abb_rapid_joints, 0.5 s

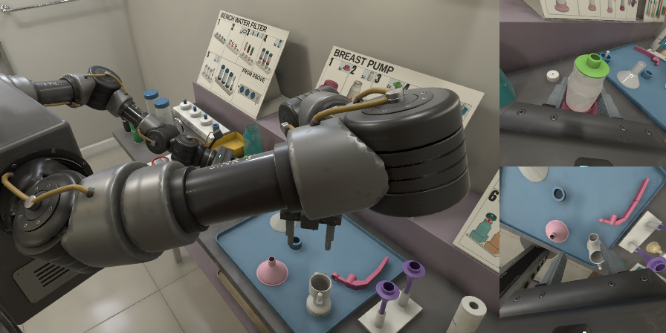R joints 120 53 -128 125 -69 7 -54, 423 -366 149, 0 1 -100, 51 -86 -1, 63. L joints 74 22 -120 91 17 -17 -101, 605 -35 50, 52 -77 -37, -83 -56 -1, 51. Torso joints 772. Base. Camera -8 -644 710, 57 57 -59, 68 -73 -6
T_ROB_R: MoveAbsJ [119.6,53.3,-127.6,125.1,-69.2,6.9,-53.6], vmax, fine, tool0;
T_ROB_R: g_MoveTo 63.2;
T_ROB_L: MoveAbsJ [73.7,21.5,-119.7,90.9,17.0,-17.0,-100.8], vmax, fine, tool0;
T_ROB_L: g_MoveTo 50.5;
Set_torso [771.8];
Set_base [0.0,0.0,0.0];

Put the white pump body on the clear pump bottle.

T_ROB_R: MoveAbsJ [117.3,62.3,-130.6,125.7,-69.8,1.0,-63.8], vmax, fine, tool0;
T_ROB_L: g_MoveTo 40.0;
